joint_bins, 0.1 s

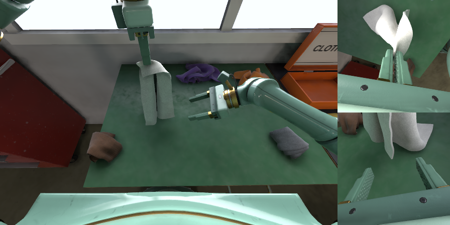R joints 48 54 -51 120 111 -58 -23, 433 -90 899, 9 83 -54, 99 -12 -3, 77. L joints 113 20 -75 97 155 -136 51, 460 59 1090, 0 0 -100, -98 -18 0, 5. Torso joints 260. Base. Head 0 57. Camera 169 0 1281, 54 0 -84, 0 -100 0

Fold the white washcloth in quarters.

121 122 131 123 134 132 111 185 128 128 128 128 128 128 128 17 128 128 128 128 128 128
